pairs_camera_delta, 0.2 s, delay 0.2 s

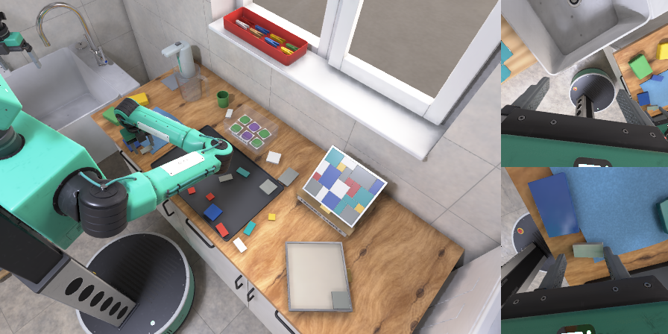R -439 -83 1301, 0 56 83, 80 -49 34, 61. L -854 -379 1179, 0 56 83, 100 -7 5, 110. Base. Camera 1065, 0 -56 -83

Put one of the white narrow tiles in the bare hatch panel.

R: position x=+2 y=+1 z=+3 rotation rx=+3.6 ry=+3.5 rz=+0.7 | L: position x=+0 y=+0 z=+0 | base forward=+0 left=+0 turn_left=+0.0
